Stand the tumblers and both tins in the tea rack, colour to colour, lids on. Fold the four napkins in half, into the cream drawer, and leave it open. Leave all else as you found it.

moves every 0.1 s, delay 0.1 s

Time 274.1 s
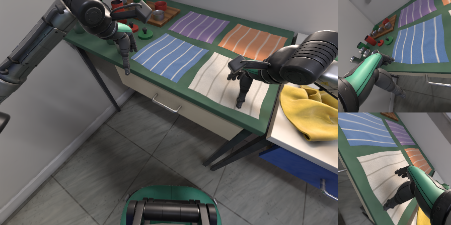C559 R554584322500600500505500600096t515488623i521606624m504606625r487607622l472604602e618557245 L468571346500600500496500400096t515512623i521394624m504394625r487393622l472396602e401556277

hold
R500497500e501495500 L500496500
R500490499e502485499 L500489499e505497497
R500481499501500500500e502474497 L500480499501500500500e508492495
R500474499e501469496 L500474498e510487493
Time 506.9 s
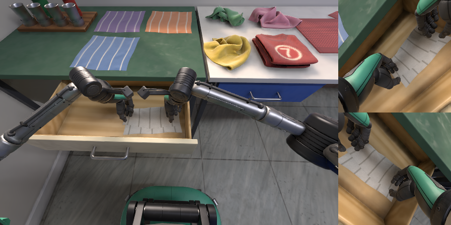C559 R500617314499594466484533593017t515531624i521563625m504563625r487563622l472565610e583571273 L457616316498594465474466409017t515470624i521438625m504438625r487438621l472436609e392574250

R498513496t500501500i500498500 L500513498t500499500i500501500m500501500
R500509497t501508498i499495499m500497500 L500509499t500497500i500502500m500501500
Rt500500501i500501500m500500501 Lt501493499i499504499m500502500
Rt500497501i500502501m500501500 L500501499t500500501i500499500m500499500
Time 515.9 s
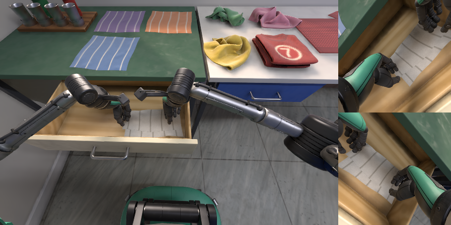C559 R499613313499594466484533593015t515532624i521562625m504562625r487562622l472564610e582571274 L454617312497594466475466409014t515468625i521439625m504438625r487438621l472436609e389572247

R502497500 L492505497502502505500
R502496501 L491506496502502505500
R502496501 L491506495502502506500
R502496501 L492507495501502506500
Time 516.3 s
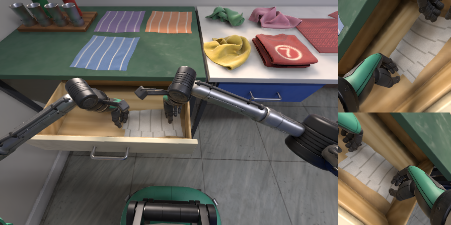C559 R500612313499594466484533593015t515532624i521562625m504562625r487562622l472564610e583571274 L450619311489594468475467409014t515468625i521439625m504438625r487438621l472436609e387570245

R502496500 L493508496501502505500
R502494501 L494511497
R501494501 L496511498
R501496501 L498508498500500501500
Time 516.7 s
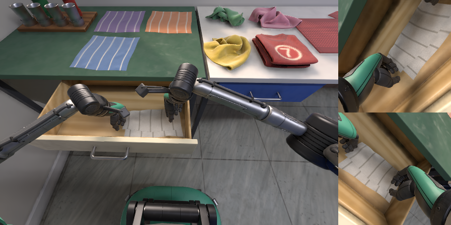C559 R500610313499594466484533593015t515532624i521562625m504562625r487562622l472564610e583570274 L447623310485594469475466409014t515468625i521439625m504438625r487438621l472436609e386570244

R500498500 L499505499
hold
R500499500 L500500500
hold
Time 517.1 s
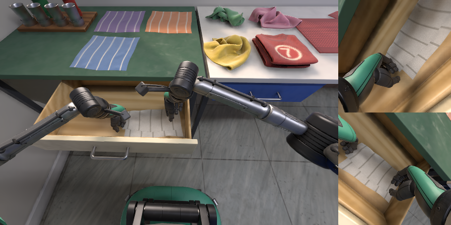C559 R500609313499594466484533593015t515532624i521562625m504562625r487562622l472564610e583570274 L447625309484594470475466409014t515468625i521439625m504438625r487438621l472436609e386570243

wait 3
L501501501
L502501501
L503501501
L503501500
Li500499501
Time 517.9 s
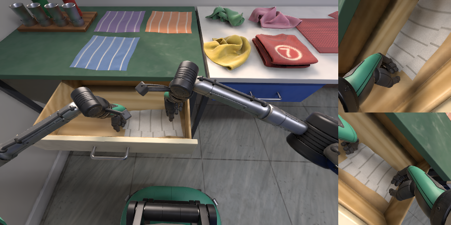C559 R500610313499594466484533593015t515532624i521562625m504562625r487562622l472564610e583570274 L448625310484594470475466409014t515468625i521439625m504438625r487438621l472436609e387571244

L500500500
L500499500i500498501
hold
Li500497501
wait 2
L501501499
Li500497500
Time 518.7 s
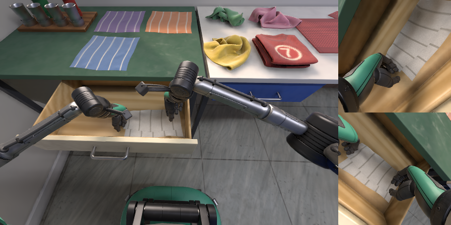C559 R500610313499594466484533593015t515532624i521562625m504562625r487562622l472564610e583570274 L448625310484594470475466409014t515468625i521439626m504438625r487438621l472436609e387571244

L501500499
L500500497
L500500495
L500500493
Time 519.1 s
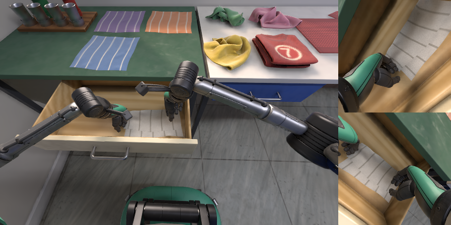C559 R500610313499594466484533593015t515532624i521562625m504562625r487562622l472564610e583570274 L448625309484594470475466409015t515468625i521438625m504438625r487438621l472436609e387571244

L500500492
L500499492
L500499493
L500499493i500500501
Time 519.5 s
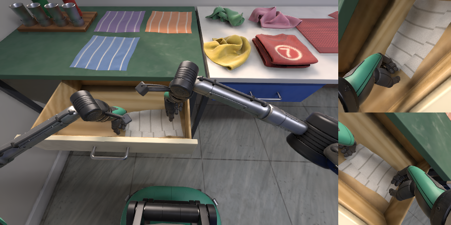C559 R500610313499594466484533593015t515532624i521562625m504562625r487562622l472564610e583570274 L448624306484594470475466409015t515468625i521437625m504438625r487438621l472436609e386570242

L501499493
L500499493i500501500
L500500493
L500500492
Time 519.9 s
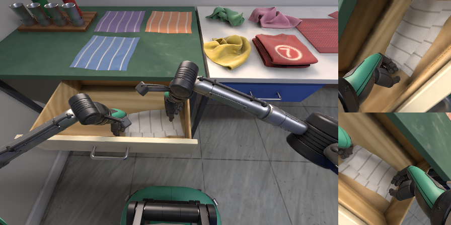C559 R500610313499594466484533593015t515532624i521562625m504562625r487562622l472564610e583570274 L448624303484594470475466409015t515468625i521438626m504438625r487438621l472436609e384568241

L500500492i500501500
L500500495
hold
hold
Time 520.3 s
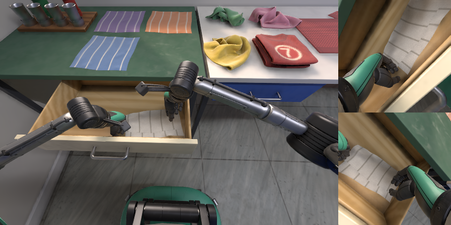C559 R500609313499594466484533593015t515532624i521562625m504562625r487562622l472564610e583570274 L448624301484594470475466409014t515468625i521438626m504438625r487438621l472436609e384568240

hold
R500500501502499500500 L500497501
R500501503503499500500t500499500i500501500m500501500r500501500l500501500 L501494502t500502500i500498500m500499500r500499500l500499500
R500502505505498500500 L502490504
R500503507506498501500t500498500i500502500m500502500r500502500l500502500 L502488505500501500500m500499500r500499500
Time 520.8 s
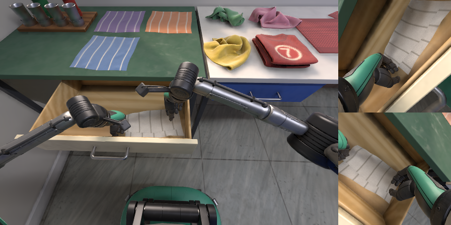C559 R500610314499595469483531594016t515531624i521562625m504562625r487563622l472565610e584570274 L449623302484594469475466409016t515469625i521438626m504438625r487437621l472435609e384568240

R500503508508497501500 L502488506t500501500i500499500m500498500r500498500l500498500
R499502508508497501500t500498500i500502500m500502500r500502500l500502500 L502489506t500501500
R499503507507498500500 L502491508502499499500t500502500i500499500r500498500
R499504507505498500500t500498500i500502500 L502494509504497498500m500499500l500499500
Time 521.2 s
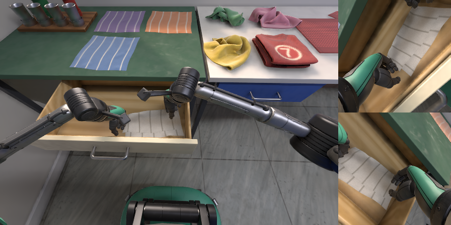C559 R500611318499598479479521596020t515529624i521564625m504564625r487565622l472567610e585570273 L449619304484594470474466409019t515470625i521436626m504436625r487435621l472433609e385568242

R500504507505498500500t500499500i500501500m500501500r500501500 L502497509506496498500i500499500m500499500r500499500
R500504507505498501500t500499500i500501500m500501500r500501500l501501500 L503499510507496498500i500499500m500499500r500499500l500499500
R500505506505499501500 L503500510507497497500t500501500i500498500m500499500l500499500
R500505506504499501500t500499500i500501500m500501500r500501500l500502500 L502501511506497497500m500499500r500499500l500499500
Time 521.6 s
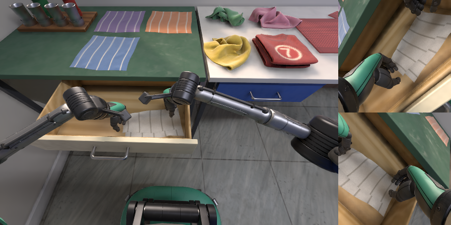C559 R500613321499599485477514596023t515528624i521566625m504566625r487566622l473568610e586570273 L451618308488597477478475406022t515471625i521435626m504435625r487434621l472432609e385569242

R500505507504498500500t500499500 L502502510507496498500t500502500m500499500r500499500l500498500
R500504507505498500500t500498500i500501500m500501500r500501500 L503502510507496498500m500499500r500499500
R500504507505498500500i500501500m500501500 L503501509507496497500i500499500m500499500r500499500
R501503506505498501500i500501500m500502500r500501500l500501500 L503500509506496497500m500499500r500499500
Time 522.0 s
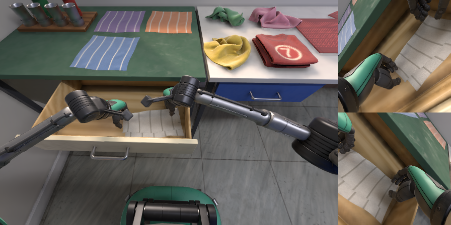C559 R500615324499600491475508596025t515527624i521567625m504567625r487567622l472569610e586571272 L452618313492599485482484403025t514473625i521434626m504434625r487433621l472431609e386570241

R501504506504498501500i500501500m500501500r500501500 L503500509507496498500t501501500m500499500r500499500l501499500
R500504505504498501500t500499500i500501500m500501500r500502500l500501500 L503500510507496498500i500499500m500499500r500499500
R499504506505498500500i500501500 L502501510507496498500t500501500m500499500r500499500l500499500
R500505506505499500500t500498500i500501500m500501500l500501500 L502501510506496497500t500501500i500499500m500499500r500499500l500499500
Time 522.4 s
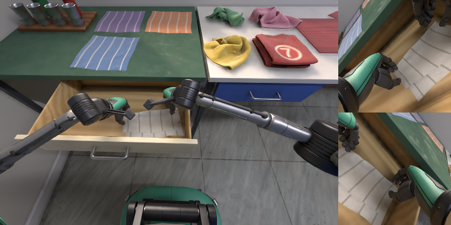C559 R500617327499600498471501596028t515526624i521568625m504568625r487569622l472570610e587571271 L453619318497600495488495401027t515474625i521432626m504432626r487431621l473430609e387572240

R500505507505499500500i500501500 L502502510507496497500t500501500i500499500m500499500r500499500l500499500
R500507507504498500500 L502503511507497498500m500499500
R499510507 L502507509505498499500
R500513506502499501500 L502510507
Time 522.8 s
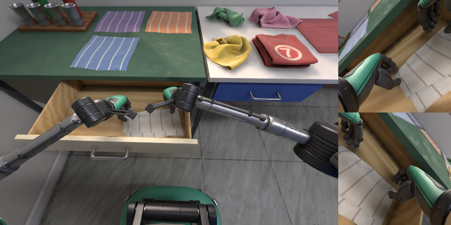C559 R500619330499600503469497595030t515524624i521569625m504569625r487570622l472571610e587572270 L454620322500600503492503400029t515475625i521431626m504431626r487431622l473429609e388574239

R500511505 L502510505
R501508503 L501507503
L501504501
hold
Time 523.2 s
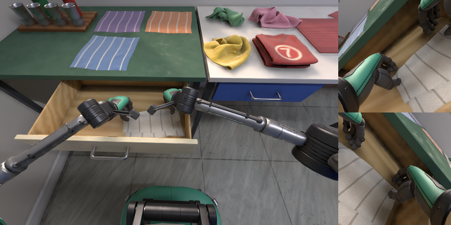C559 R500623332498600504469495595030t515524624i521569625m504569625r487570622l472571610e586573270 L455623324500600504493504400029t515475625i521431626m504431626r487431622l473429609e390576239

hold
hold
R500502500 L501501501
R500504501e499498502 L502503501
R500506501 L503504502
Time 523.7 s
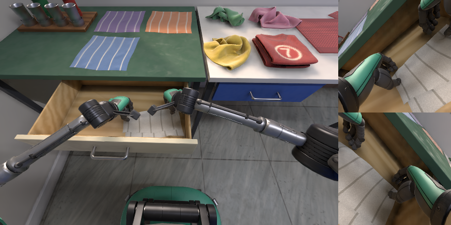C559 R500624332498600505469495595030t515524624i521569625m504569625r487570622l472571610e587574269 L455624324500600504493504400029t515475625i521431626m504431626r487431622l473429609e390577239

R500504500 L503505502
R500504499 L503504501
R500503500 L503503501
hold
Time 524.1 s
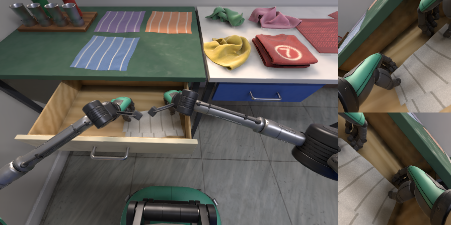C559 R500626332498600505469495595030t514524624i521569625m504569625r487570622l472571610e586573270 L456626325500600504493504400029t514475625i521431626m504431626r487431622l473429609e392578240

hold
L500502500
Rt501500500 Lt502501500
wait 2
L500501500t502501500
hold
Rt501501501 Lt503500500
L500500500
R500501500
L500501500
hold
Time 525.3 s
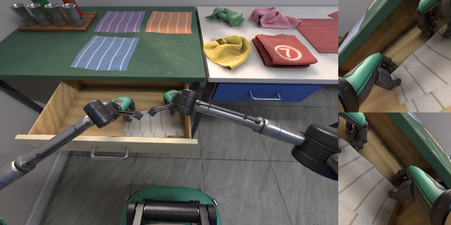C559 R500626332498600504469495595030t515524625i521569625m504569625r487570622l472571610e586573270 L457626325500600504493504400029t516476624i521431626m504431626r487431622l473429609e392578240

Rt501500499
hold
R500501500 Lt500501500
Rt501503500i500498500m500497500r500497500l500498500 Lt500498500i500502500m500503500r500503500l500502500
R501500499i500499500m500499500r500494500l500495500 L500500498t500497499i500504499m500502499r500507500l500507500
R501500497t501509498i500496499m500497499l500495500 L500500497t500491498i500507498m500503499r500507500
R501500497t500503500i500496500m500496500 L499500497t499497501i500503500m500504500r500502500l500503500
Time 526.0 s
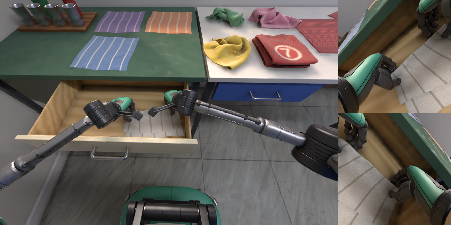C559 R500626332498600504469495595024t516528624i521567625m504567625r487564622l472567610e587573269 L457626324500600504493504400022t516472623i521436625m504433625r487437622l472434610e392578239

R501500497t499502500m500495500r500497500l500496500 L499500497t499499501i500503500r500502500l500502500
R501499497t499501501i500497501m500496500r500497500 L500500496t500499501i500503500m500504500r500502500l500502500
R501500496t500502501i500496500m500495500r500495500l501495500 L500500496t500496500i500504500m500505500r500505500l500505500
R501500496t500503500i500495500m500495500 L500500496t500496500i500504500m500505500
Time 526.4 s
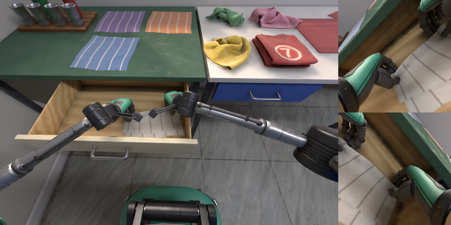C559 R501626330498600505469495595016t515531624i521562626m504561625r487560622l472562610e587574269 L456626323500600504493504400014t515468624i521440625m504439625r487440622l472438610e391578238

R501500496t500504500i500494500m500495500r500495500l500495500 L500500496t500496500i500504500m500505500r500505500l500505500
R501500496t500504500i500495500m500495500r500494500l500494500 L500500496t500496500i500505500m500505500r500505500l500506500
R501500496t500504500i500494500m500495500r500494500l500494500 L500500497t500496500i500505500m500505500r500505500l500506500
Rt500505500i500493500m500495500r500494499l500494499 L500500498t500496500i500505500m500505500r500505500l500506500
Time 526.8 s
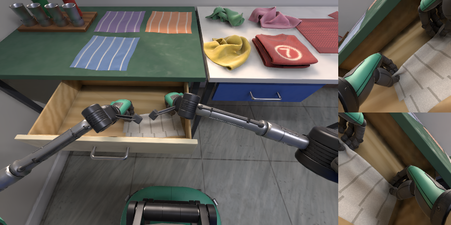C559 R501626329498600505469495595007t515535624i521558626m504555625r487554622l472556610e588574268 L456626321500600504493504400005t515464624i521443626m504444626r487445622l472444610e391578238

Rt500505500i500493499m500495500r500494499l500494499 Lt500496500i500506499m500506499r500505500l501506500
Rt500505500i500491498m500495500 Lt500495500i500506499m500506499r500506500
Rt500507500m500495500 Lt500495500i500506499m500506500
Rt500508498i499493498m500497499 Lt500499499i500507498
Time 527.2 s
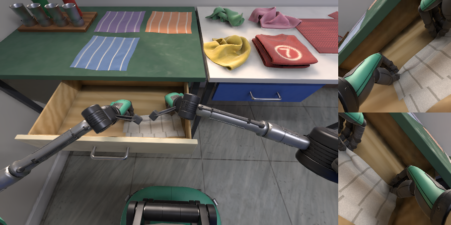C559 R501626329498600505469495595000t515537625i522553627m504551626r487548621l472550609e588574268 L456626321500600504493504400000t515462625i522446626m503448626r487451622l473451610e391577237

Rt501518494i498488496m501494497 Lt500489497i499507498m501504498
Rt502527489i497484493m501491495 Lt501479493i498511496m501506496
Rt502527488i497483493 Lt502471489i498515494m501508495
Rt503526489 Lt502471488
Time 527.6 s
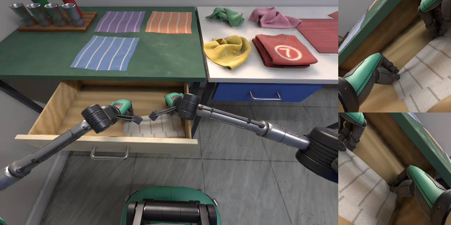C559 R501626329498600505469495595000t514540625i518553626m504549626r487548621l472549609e588574268 L457626321500600504492504400000t516463625i521447626m504449627r487453622l473451610e391577237

Ri503482493
L499501500m501510495
hold
hold
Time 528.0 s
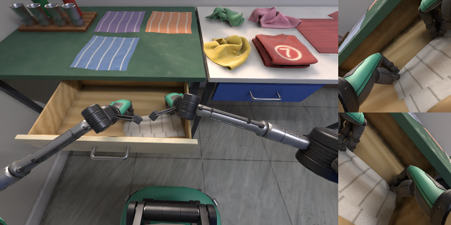C559 R501626329498600505469495595000t515540625i523550626m504549626r487548621l472549609e588574268 L456626321500600504493504400000t516462625i524448626m503449627r487453622l473451610e391577237

hold
R501497500 L499498500500499500500
R501494500500501499500 L499496500
R500492500 L500493501
R499491500 L500492502
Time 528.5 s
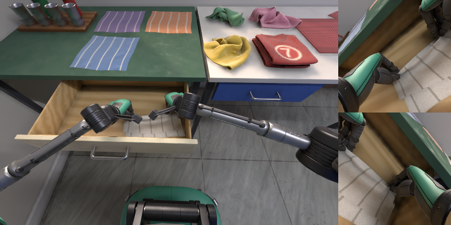C559 R501624328499600504470495595000t515541625i524550626m504549626r487548621l472549609e588574268 L456624321500600504493504400000t516462625i524448626m503449627r487453622l473451610e390577237

R500492500499500500500 L499492503499501500500
R500493500498501500500 L499493503
R499495500497501499500 L499493503498502500500
R499495500497501499500 L499494503497502500500
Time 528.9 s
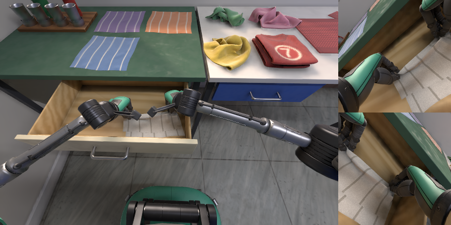C559 R501622328499600503471497596000t515541625i524550626m504549626r487548621l472549609e588573269 L456622322500600503492503400000t516462625i524448626m503449627r487453622l473451610e390577239

R499495500497502500500 L499495503497502500500
R500495500497502500500 L500496502497502500500
R500495500497502500500 L500496502497503500500
R500495500497501500500 L500496503497503500500
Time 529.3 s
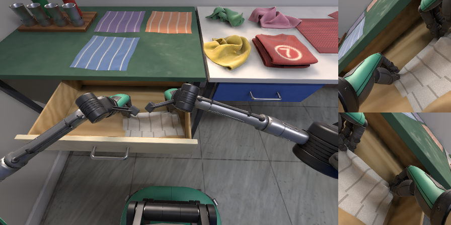C559 R501620328500600498473501596000t515541625i524550626m504549626r487548621l472549609e587572270 L456620323500600498489499401000t516462625i524448626m503449627r487453622l473451610e390576241

R500496500497501499500 L500495503497502500500
R500496500497501499500 L501495503497502500500
R500495500497502500500 L500494503497502500500
R501495500497502500500 L500495502497502500500
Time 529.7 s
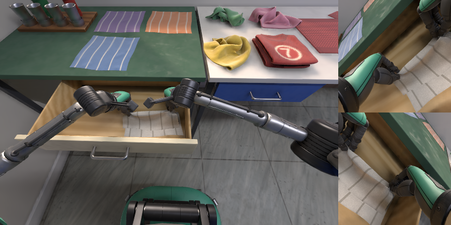C559 R501618328500600494475506597000t515541625i524550626m504549626r487548621l472549609e586572272 L456618324500600494485494401000t516462625i524448626m503449627r487453622l473451610e391575244

R500496500 L500496502498502500500
R500497500498501499500 L500497501498502500500
R500498499 L500498501
hold
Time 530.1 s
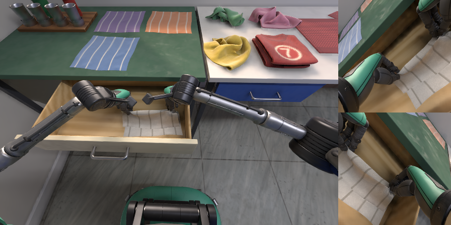C559 R501617328501600491476509597000t515541625i524550626m504549626r487548621l472549609e585571272 L456617325500600491483491402000t516462625i524448626m503449627r487453622l473451610e391575245

hold
hold
R500497499499500500500 L500498499499500500500
R500494498498501500500 L500495498498501500500
R500492497497502500500m501491495 L500493497497502500500
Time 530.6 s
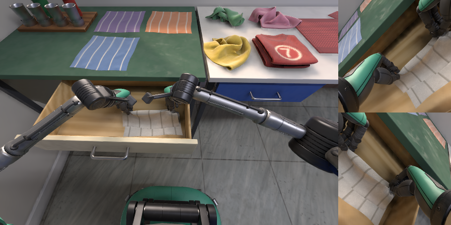C559 R501616328501600490477510597000t515541625i524550626m504549626r487548621l472549609e585571273 L456616325500600490483490402000t516462625i524448626m503449627r487453622l473451610e391575246

R500492496496502500500 L500492496496502500500
R500491495495502500500 L500492497495502500500
R501491495495502500500e500494505 L500491498495502500500
R500491495496502500500 L500491498495502500500
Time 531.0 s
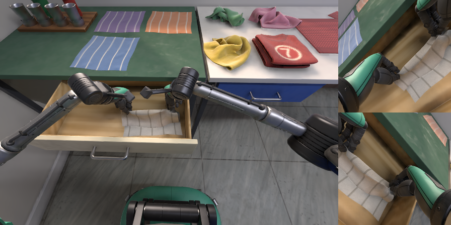C559 R501613326500599484479515597000t515541625i524549625m503549626r487548621l472549609e584570274 L456613323499599484480485403000t516462625i524448626m503449627r487453622l473451610e391574248

R499491495496501500500i496486494 L500492497496502500500
R498491493495501500500 L500492497496501500500
R499491493495501500500 L500492496495501500500
R501492492495501499500 L499492495495501500500i496516493
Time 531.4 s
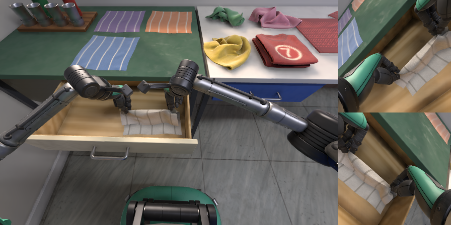C559 R500609323499598478481521596000t512542624i518551625m503550627r487548621l472549609e583568275 L456610322499598479478479405000t516462625i524448626m503449627r487453622l473451610e391573250

R501493491495501499500 L500493495495501500500
R501493491495501500500 L499494494495500500500
R501493492495500500500 L499494495495500500500
R502493492495500500500 L500494495495501500500
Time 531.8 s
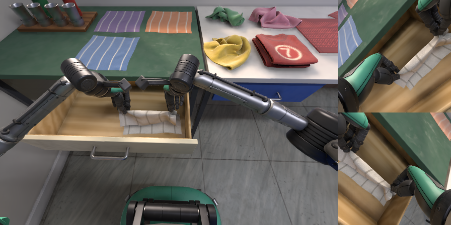C559 R500606320499596472482528595000t512542624i518550625m503550627r487548621l472549609e583568276 L456607319499596472477472407000t516462625i523447627m503449627r487453622l473451610e392573252

R501493492496500500500 L500494495495501500500
R501494494496501499500 L500495495496500500500
R501495496 L499496497497500500500
R501496498498500500500 L500498498
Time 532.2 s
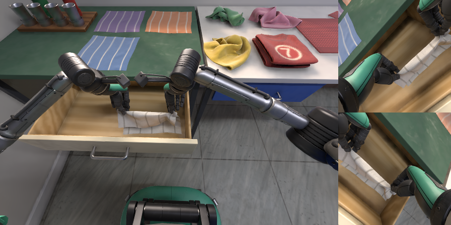C559 R500604317499594466483533593000t512542624i518550625m503550627r487548621l472549609e583568276 L457605317499594466477467408000t516462625i523447627m503449627r487453622l473451610e392572253

hold
hold
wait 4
R500499497 L500500498
R501498493 L501500497
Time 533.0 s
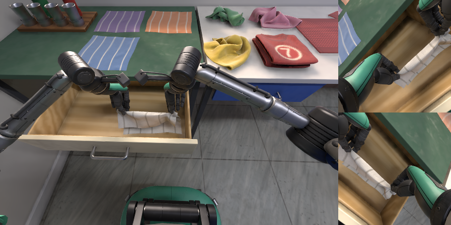C559 R501603316499594465483534592000t512542624i518550625m503550627r487548621l472549609e583567276 L457604317499594465476466409000t516462625i523447627m503449627r487453622l473451610e392572254

R501497489 L501499495
R500496487 L502499494
R500496487 L502499493
R500496487 L502499492
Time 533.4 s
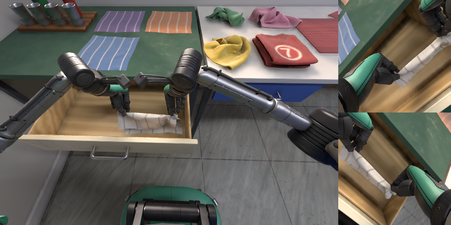C559 R501602312499594466483534593000t512542624i518550625m503550627r487548621l472549609e583568276 L457604315499594465476466409000t516462625i523447626m503449627r487453622l473451610e392572253

R500497489 L502499494
R500497491 L502499496
L501499498
R500499498
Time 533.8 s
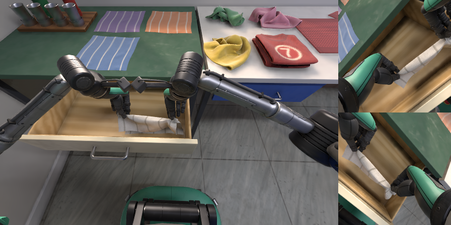C559 R501601308499594466483534593000t512542624i518550625m503550627r487548621l472549609e584568275 L458604313499594466476466409000t516462625i523447626m503449627r487453622l473451610e391572252

hold
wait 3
R500500500500499500500
R500500500500497501500
R500500501500496501500
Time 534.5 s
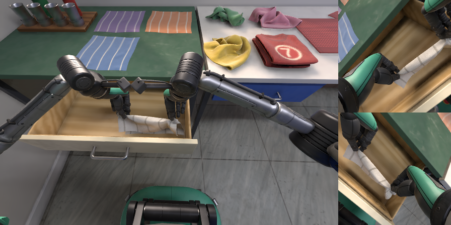C559 R501601308499594465482534592000t512542624i518550625m503550627r487548621l472549609e584568275 L458604313499594465476466409000t516462625i523447626m503449627r487453622l473451610e391572252

R500499501500495502500
R500499501500495502500
R500500500500495502500
R501500500500495502500
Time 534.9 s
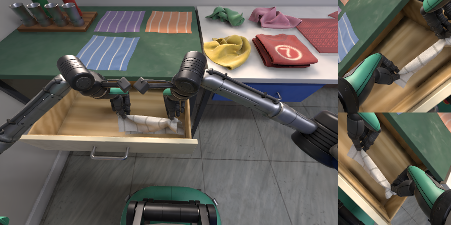C559 R500601308499594465475533591000t512542624i518550625m503550627r487548621l472549609e585568274 L458604313499594465476466409000t516462625i523447626m503449627r487453622l473451610e391572252

R501500501500495502500
R501499501501495502500
R501500501500495502500
R500500500500495502500
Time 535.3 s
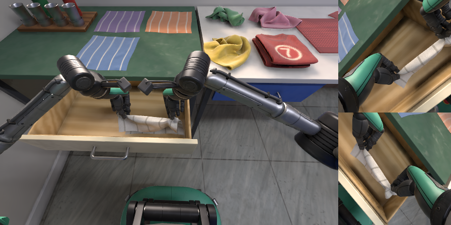C559 R501601308499594466468532589000t512542624i518550625m503550627r487548621l472549609e587568273 L458604313499594465476466409000t516462625i523447626m503449627r487453622l473451610e391572252

R500500500500495502500
R500499501500495502500
R500499502500495502500
R500500501500495501500
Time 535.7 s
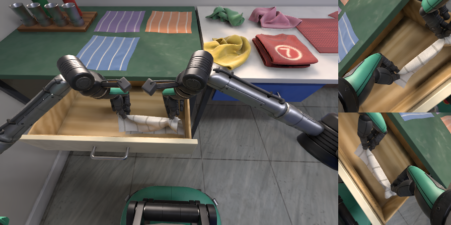C559 R501601309499594466460531586000t512542624i518550625m503550627r487548621l472549609e588568273 L458604313499594465476466409000t516462625i523447626m503449627r487453622l473451610e391572252

R500500501500495501500
R500500501500496501500
R501499501500497502500m502490495
hold
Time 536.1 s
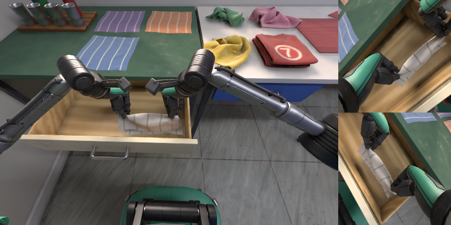C559 R501601309500594466455531584000t512542624i517549625m503550627r487548621l472549609e589568273 L458604313499594465476466409000t516462625i523447626m503449627r487453622l473451610e391572252

hold
hold
hold
hold
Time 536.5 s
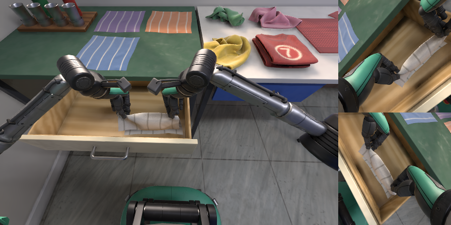C559 R501601309499594466454530583000t512542624i517549625m503550627r487548621l472549609e589568272 L458604313499594465476466409000t516462625i523447626m503449627r487453622l473451610e391572252

hold
hold
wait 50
R500501500499500499500 L500501500
R500502500498501499500 L500502500
